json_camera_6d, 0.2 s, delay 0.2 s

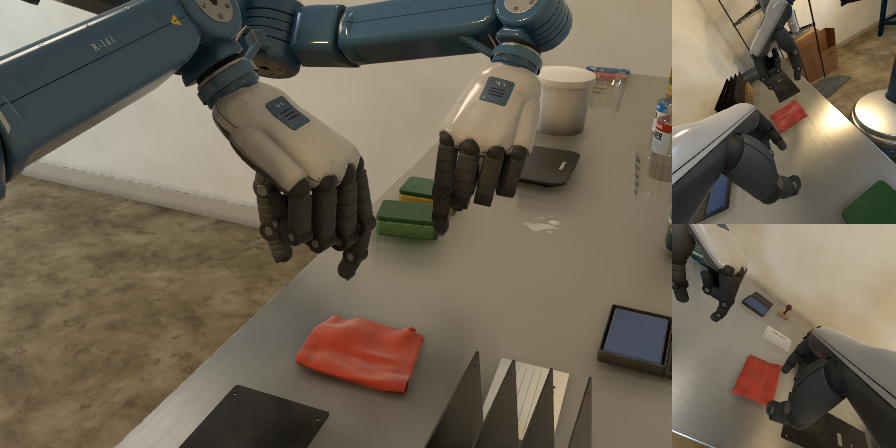R -24 33 835, 2 90 45, 88 20 -43, 37, tips 22 26 177, 21 107 178, 9 62 105, -14 57 94, -30 55 85. L 153 -21 1006, -14 87 48, 41 -39 83, 34, tips 21 -28 177, 21 -105 179, 9 -62 106, -14 -57 94, -30 -55 85. Camera 530, -1 -90 -44
{"right": {"position": [-0.024, 0.033, 0.835], "rotation": [0.473, -0.400, 0.785, 0.881, 0.197, -0.431], "gripper": 0.037, "thumb": [0.022, 0.026, 0.177], "index": [0.021, 0.107, 0.178], "middle": [0.009, 0.062, 0.105], "ring": [-0.014, 0.057, 0.094], "little": [-0.030, 0.055, 0.085]}, "left": {"position": [0.153, -0.021, 1.006], "rotation": [-0.902, -0.313, 0.298, 0.408, -0.389, 0.826], "gripper": 0.034, "thumb": [0.021, -0.028, 0.177], "index": [0.021, -0.105, 0.179], "middle": [0.009, -0.062, 0.106], "ring": [-0.014, -0.057, 0.094], "little": [-0.030, -0.055, 0.085]}}

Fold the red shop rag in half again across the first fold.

{"right": {"position": [-0.060, 0.029, 0.801], "rotation": [0.474, -0.392, 0.788, 0.881, 0.207, -0.426], "gripper": 0.037, "thumb": [0.022, 0.026, 0.177], "index": [0.021, 0.107, 0.178], "middle": [0.008, 0.062, 0.105], "ring": [-0.014, 0.057, 0.094], "little": [-0.030, 0.055, 0.085]}, "left": {"position": [0.153, -0.020, 1.006], "rotation": [-0.902, -0.313, 0.298, 0.408, -0.389, 0.826], "gripper": 0.034, "thumb": [0.021, -0.028, 0.177], "index": [0.021, -0.105, 0.179], "middle": [0.009, -0.062, 0.105], "ring": [-0.014, -0.057, 0.094], "little": [-0.030, -0.056, 0.085]}}
